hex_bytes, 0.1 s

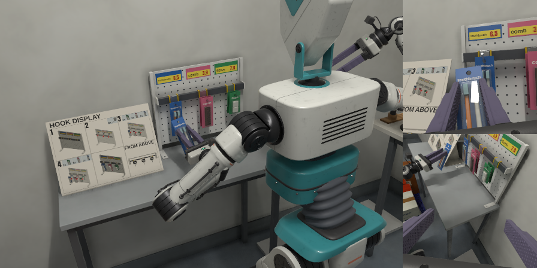R 501 408 1330, -76 63 19, 22 -3 97, 128. L -108 619 1272, -52 -26 81, 85 -10 51, 34. Base. Camera 804, -3 45 89, 100 6 0

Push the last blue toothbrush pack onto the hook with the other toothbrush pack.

80080080080080080000082785384975D85480BC7E800800800
